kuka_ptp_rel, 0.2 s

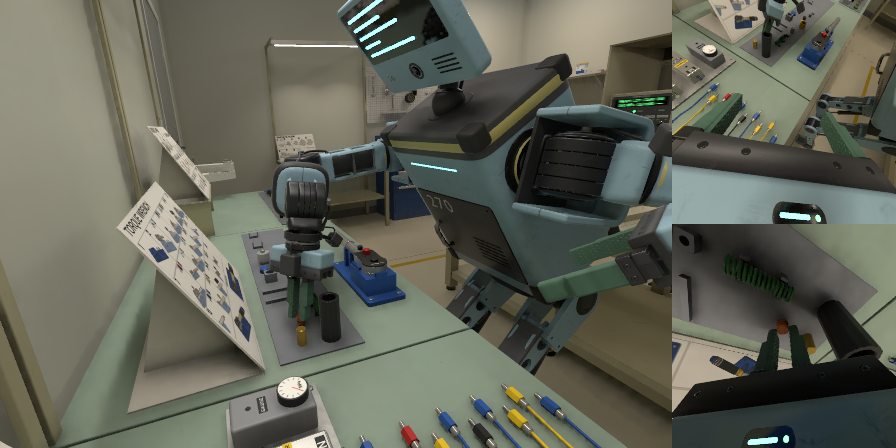R joints 117 3 -90 84 -104 79 -138, 524 91 33, 18 15 -97, -64 77 0, 16. L joints 135 127 -88 128 140 -78 -64, 274 406 195, 34 -75 -58, -91 -41 0, 110. Torso joints 328. Base. Camera 631 651 368, -31 -91 -28, -94 34 -6

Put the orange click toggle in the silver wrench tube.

R: PTP_REL {A1 0.42, A2 -0.01, A3 0.30, A4 0.13, A5 0.36, A6 0.39, A7 0.05}
R: GRIP(13.1)
